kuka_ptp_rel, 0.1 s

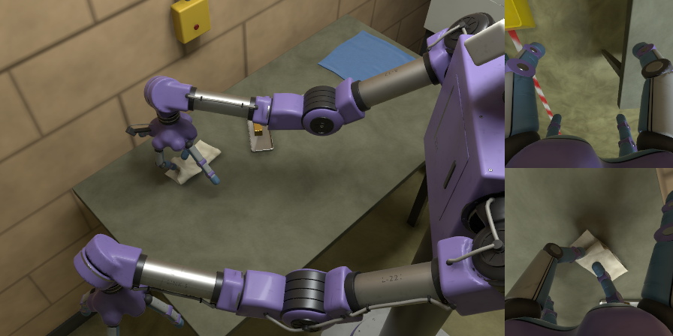R joints 50 -2 49 40 -122 163, 744 -233 59, 0 -1 -100, -50 -87 0, 26, tips 0 -23 179, 146 0 158, 0 23 179, -144 0 159. L joints 49 0 55 48 -131 138, 736 258 92, 0 0 -100, 0 -100 0, 195, tips 0 110 179, 110 0 179, 0 -110 179, -110 0 179. Camera 365 681 1244, 11 -61 -79, -99 -14 -3

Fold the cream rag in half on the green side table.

R: PTP_REL {A1 0.20, A2 0.30, A3 -0.63, A4 -0.18, A5 0.67, A6 -0.57}
